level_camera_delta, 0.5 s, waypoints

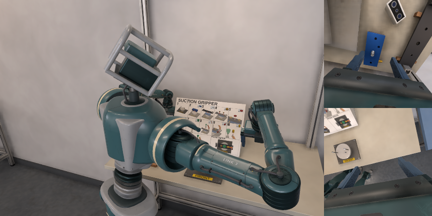R 354 540 835, 17 92 35, 90 -1 -43, 110. L 1 760 1518, 0 100 0, -92 -1 38, 74. Base. Camera 1644, -2 39 92, 100 6 0

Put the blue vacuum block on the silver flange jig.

R501500500501500500500 L514548494500500500500 B500500500
